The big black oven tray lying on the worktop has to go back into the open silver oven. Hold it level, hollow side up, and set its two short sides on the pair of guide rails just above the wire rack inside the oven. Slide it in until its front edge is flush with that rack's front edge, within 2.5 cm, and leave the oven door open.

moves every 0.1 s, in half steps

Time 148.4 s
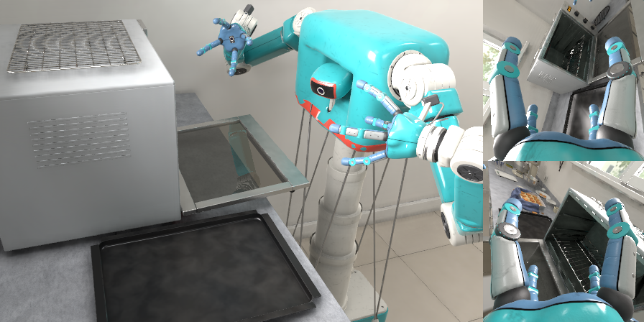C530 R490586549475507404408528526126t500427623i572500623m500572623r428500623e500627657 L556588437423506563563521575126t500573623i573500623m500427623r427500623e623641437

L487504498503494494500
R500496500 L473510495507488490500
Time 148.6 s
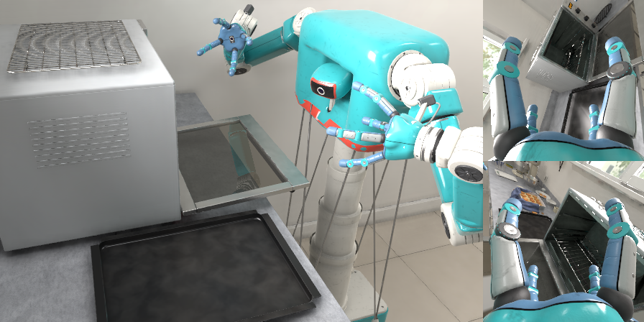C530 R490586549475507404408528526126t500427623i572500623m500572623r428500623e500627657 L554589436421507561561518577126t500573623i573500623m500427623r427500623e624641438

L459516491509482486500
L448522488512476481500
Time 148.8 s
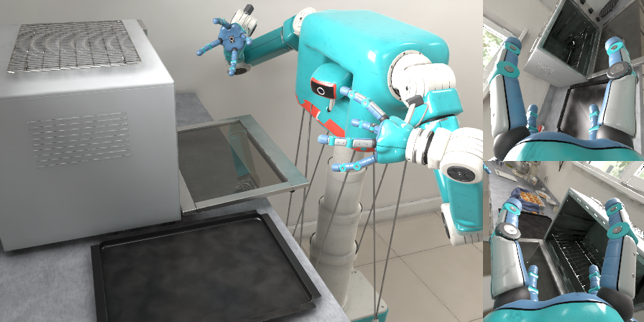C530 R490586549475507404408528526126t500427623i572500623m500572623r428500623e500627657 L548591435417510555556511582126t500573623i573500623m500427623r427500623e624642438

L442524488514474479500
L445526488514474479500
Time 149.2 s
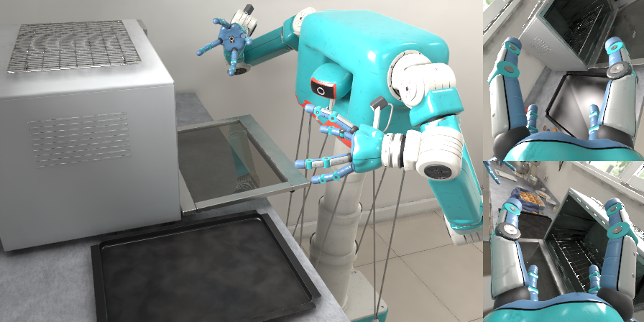C530 R490586549475507404408528526126t500427623i572500623m500572623r428500623e500627657 L536598432410519540540494592126t500573623i573500623m500427623r427500623e624641437

L454530488514472479500
L457532485515472481500
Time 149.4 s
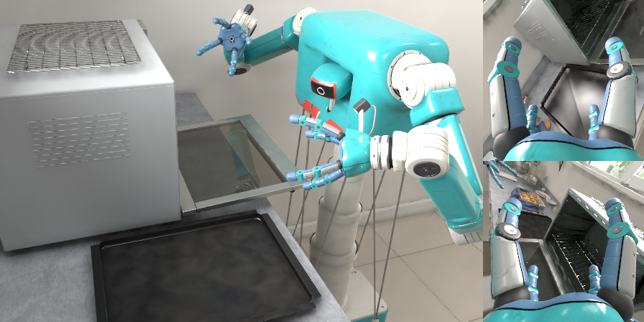C530 R490586549475507404408528526126t500427623i572500623m500572623r428500623e500627657 L531602430408524532529487595126t500573623i573500623m500427623r427500623e625640437

L458534487515474481500
L462534488514474479500
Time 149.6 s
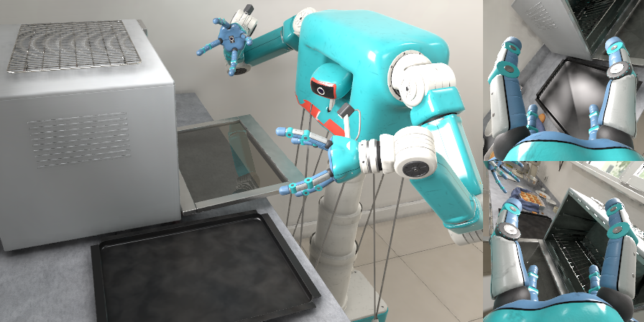C530 R490586549475507404408528526126t500427623i572500623m500572623r428500623e500627657 L526606429408529525519479596126t500573623i573500623m500427623r427500623e624639436

L466534490514474479500
L468536492514474479500
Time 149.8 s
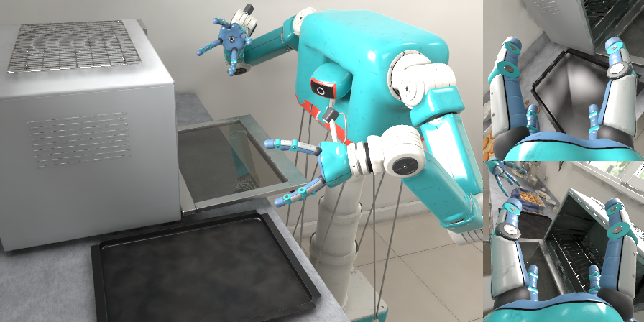C530 R490586549475507404408528526126t500427623i572500623m500572623r428500623e500627657 L522610428408535517508473596126t500573623i573500623m500427623r427500623e624638435

L469536490514474479500
L472536490514472479500
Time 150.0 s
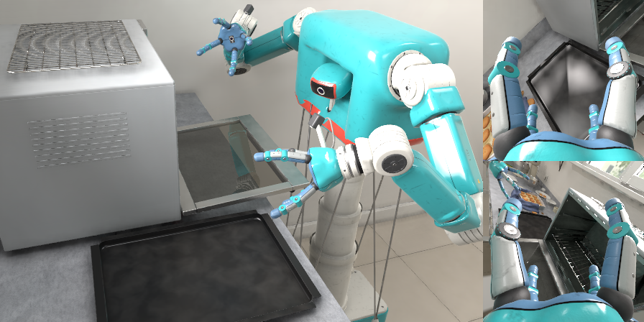C530 R490586549475507404408528526126t500427623i572500623m500572623r428500623e500627657 L519615426410542510496468595126t500573623i573500623m500427623r427500623e622637434

L475538493514472479500
L478538496514474479500
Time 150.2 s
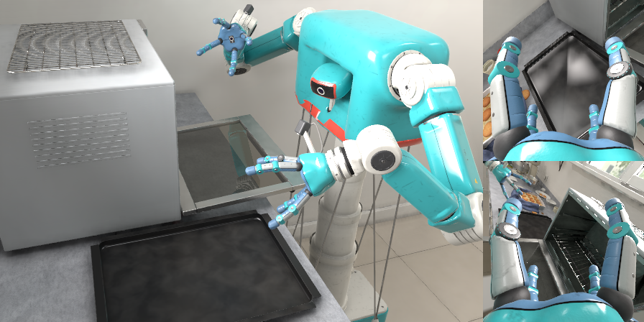C530 R490586549475507404408528526126t500427623i572500623m500572623r428500623e500627657 L516619426412548504484464592126t500573623i573500623m500427623r427500623e620637433

L480538496514474479500
L483538496514474479500e469504499
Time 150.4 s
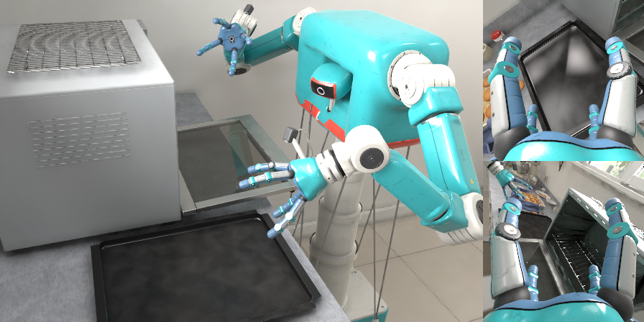C530 R490586549475507404408528526126t500427623i572500623m500572623r428500623e500627657 L514624425416555498472461588126t500573623i573500623m500427623r427500623e617637432

L486538499514474479500
L487536504514472479500
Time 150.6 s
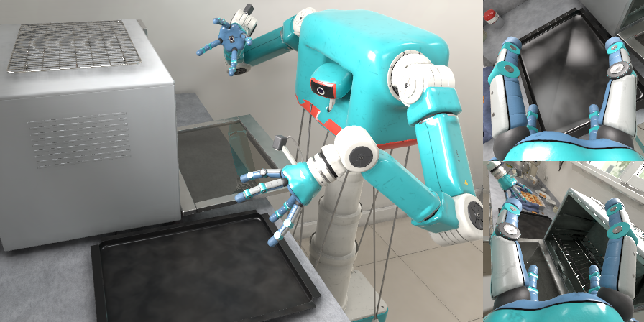C530 R490586549475507404408528526126t500427623i572500623m500572623r428500623e500627657 L512629425421562493461459582126t500573623i573500623m500427623r427500623e614637432

L488536505514472479500
L493536507514474479500
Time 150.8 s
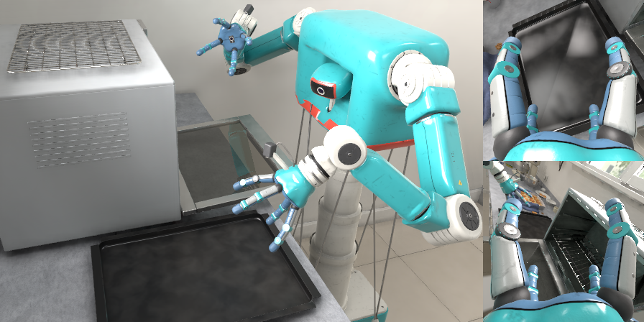C530 R490586549475507404408528526126t500427623i572500623m500572623r428500623e500627657 L511633425427568489450458576126t500573623i573500623m500427623r427500623e610638432

L494536508514474479500
L494532511514474479500
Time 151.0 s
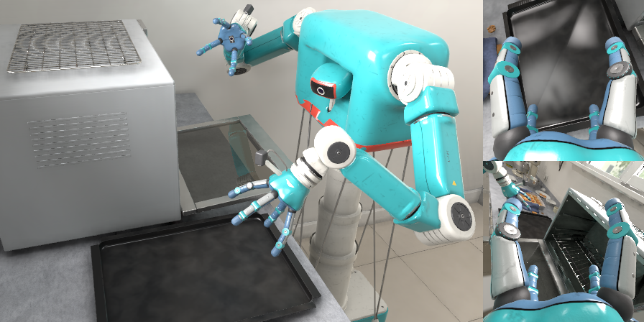C530 R490586549475507404408528526126t500427623i572500623m500572623r428500623e500627657 L511638426434574486439459568126t500573623i573500623m500427623r427500623e607638432

L497532514514474479500
L498532515515476481500
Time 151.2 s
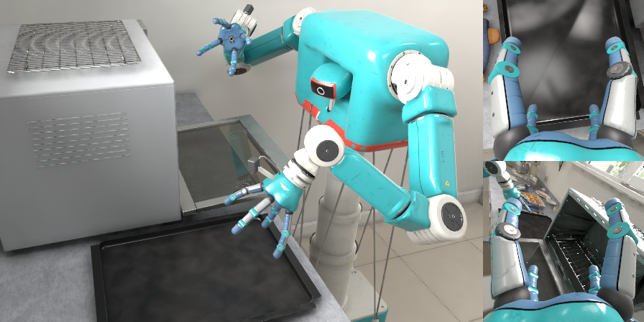C530 R490586549475507404408528526126t500427623i572500623m500572623r428500623e500627657 L510642428442580484430461560126t500573623i573500623m500427623r427500623e603638433

L499530517515476481500
L499522514511480485500e476494498
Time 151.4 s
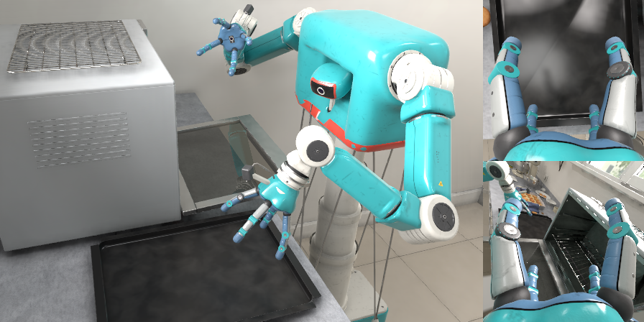C530 R490586549475507404408528526126t500427623i572500623m500572623r428500623e500627657 L510645430448584484423463551126t500573623i573500623m500427623r427500623e599639434

L500514508506486489500e489488491
L501508504505492493500e495490491
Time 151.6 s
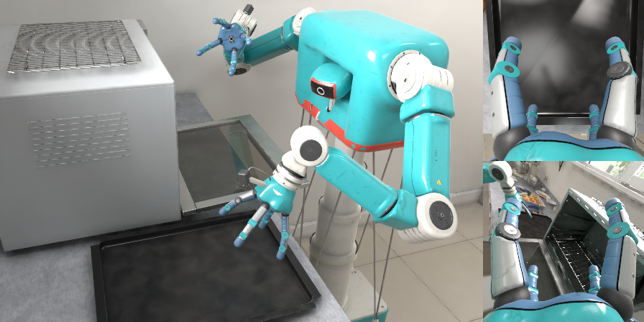C530 R490586549475507404408528526126t500427623i572500623m500572623r428500623e500627657 L510647430452586483419464547126t500573623i573500623m500427623r427500623e598637433

hold
hold
hold
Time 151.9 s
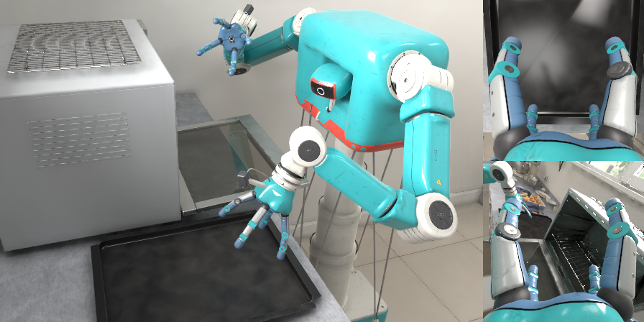C530 R490586549475507404408529526126t500427623i572500623m500572623r428500623e500627657 L510647430453587484419465546126t500573623i573500623m500427623r427500623e597637432

hold
hold
L503492500
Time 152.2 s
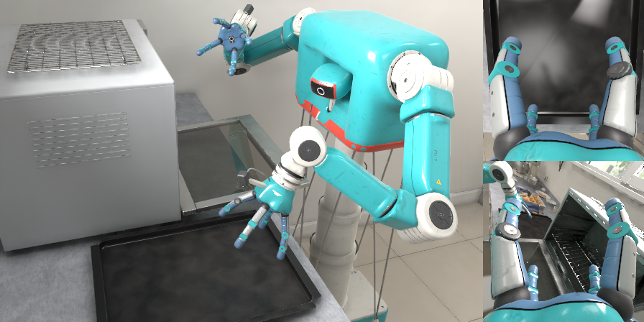C530 R490586549475507404408528526126t500427623i572500623m500572623r428500623e500627657 L510647430453587484419465546126t500573623i573500623m500427623r427500623e597637432

hold
hold
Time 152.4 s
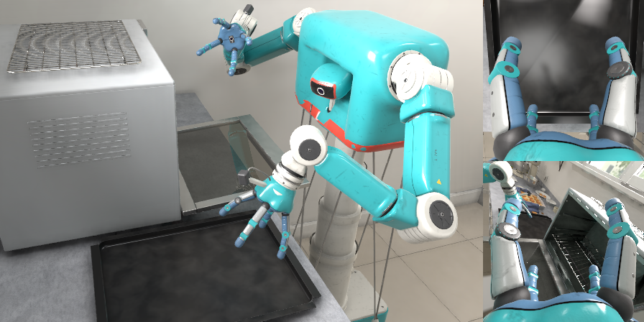C530 R490586549475507404408528526126t500427623i572500623m500572623r428500623e500627657 L510647430453587484419465546126t500573623i573500623m500427623r427500623e597637432

hold
L504510502
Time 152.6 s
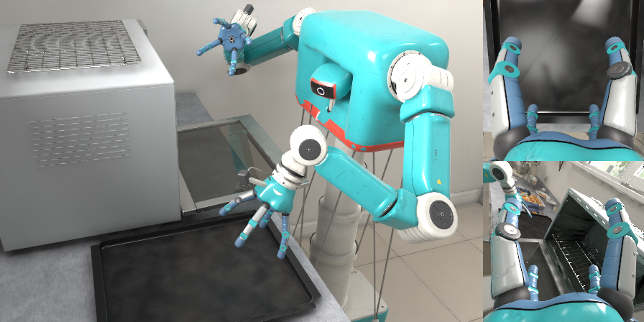C530 R490586549475507404408528526126t500427623i572500623m500572623r428500623e500627657 L510647430453587484419465547126t500573623i573500623m500427623r427500623e597637432

L507526502
L511540503
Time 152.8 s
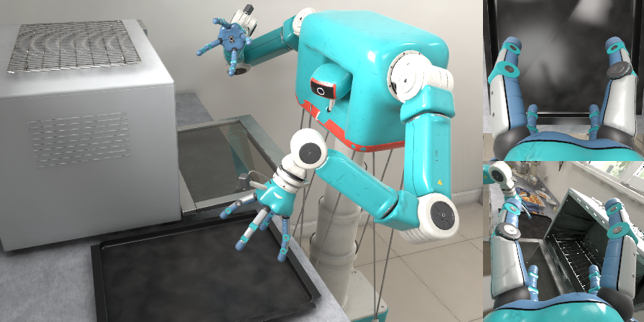C530 R490586549475507404408528526126t500427623i572500623m500572623r428500623e500627657 L511650431453587484419465547126t500573623i573500623m500427623r427500623e599638433

L515546505500502500500
L521538505
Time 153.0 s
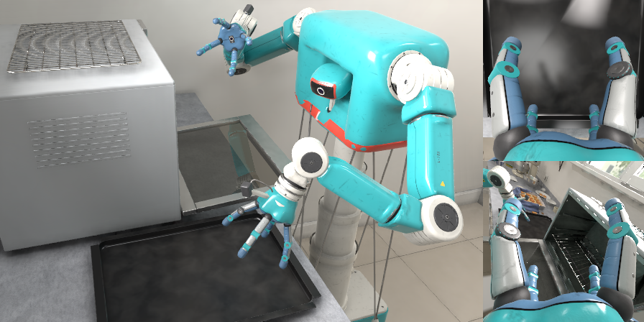C530 R490586549475507404408528526126t500427623i572500623m500572623r428500623e500627657 L512655431453587484419465547126t500573623i573500623m500427623r427500623e602640434

L527524503500502500500
L541510498500506500500e546506506
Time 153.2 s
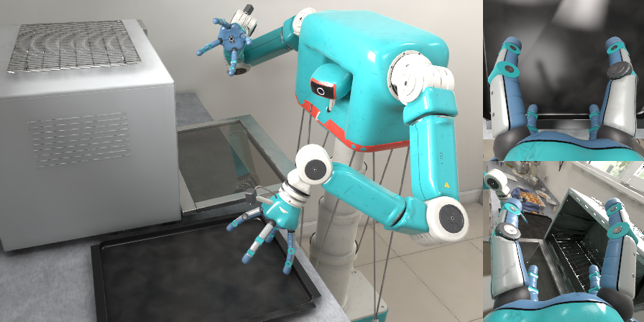C530 R490586549475507404408528526126t500427623i572500623m500572623r428500623e500627657 L515658431453587484419465547126t500573623i573500623m500427623r427500623e606641435

L557502491500510500500
L569498486500512500500
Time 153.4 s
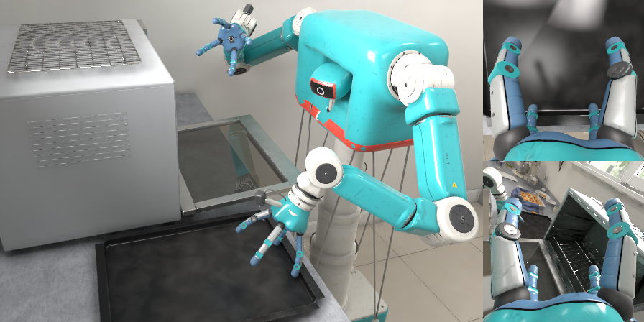C530 R490586549475507404408529526126t500427623i572500623m500572623r428500623e500627657 L521658430452587486421465550126t500573623i573500623m500427623r429500624e613641435

L573498479500514500500r498500499
L572498475500516500500
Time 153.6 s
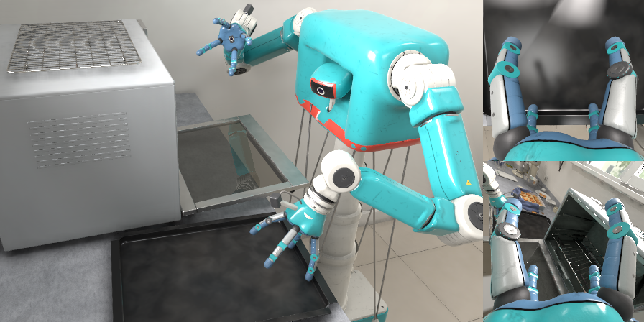C530 R490586549475507404408528526126t500427623i572500623m500572623r428500623e500627657 L528658428451586488424464554126t500573623i573500623m500427623r429500624e621639435

L572498472500518500500r497500499e578480508
L572498472500518500500r495500498e575480510
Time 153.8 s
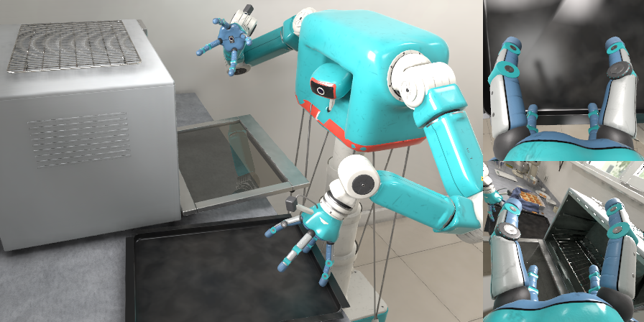C530 R490586549475507404408529526126t500427623i572500623m500572623r428500623e500627657 L535658425450586491427464558126t500573623i573500623m500427623r431500624e630637435

L571498470500518500500e570478512
R503496500 L565494473499518501500r494500497e562478514
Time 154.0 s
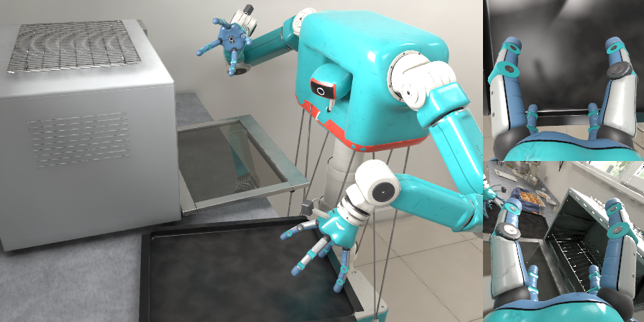C530 R490586549475507404408529526126t500427623i572500623m500572623r428500623e500627657 L543658422450586494431464563126t500573623i573500623m500427623r430500624e637634436

L556486478498514504500t500499501i498500501m500502501r498500499
L543476491498506513500t500499500i499500500m500501500r496500498
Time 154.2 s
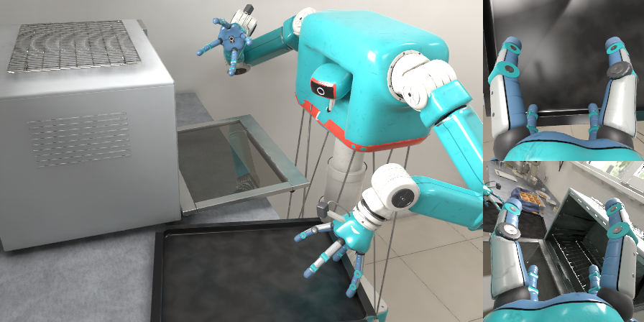C530 R490586549475507404408528526126t500427623i572500623m500572623r428500623e500627657 L549657420448585496435463566126t500573623i573500623m500427623r430500624e643632438

L531470507498498521500t500497500i497500500m500503500r499500499
L533474527497492527500t500493502i490500503m500510503r509500502
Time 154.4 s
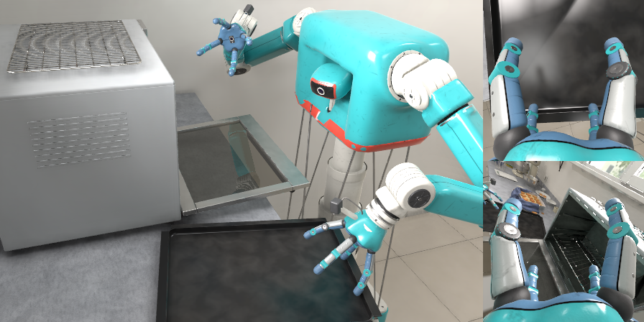C530 R490586549475507404408528526126t500427623i572500623m500572623r428500623e500627657 L552654420442581495437459566126t500571624i571500623m500429624r429500624e649633442

L541482544496488531500t500484504i475500505m500524505r525500505
L547490552496488534500t500473503i459500502m500541502r542500502
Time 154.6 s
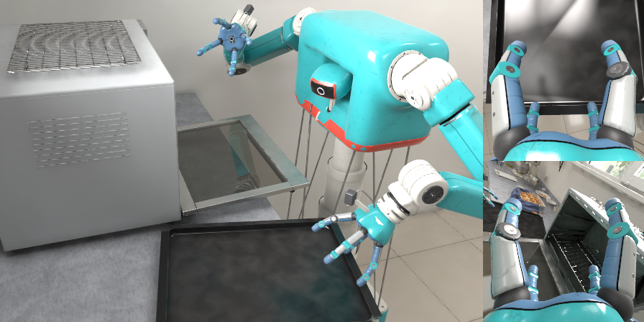C530 R490586549475507404408528526126t500427623i572500623m500572623r428500623e500627657 L556653424434574492439453564115t500565625i563500626m500437626r437500626e656636452

L547492554496488534500t500503498i504500498m500496498r496500498
L538494544496488528500t500508496i514500495m500487495r486500495
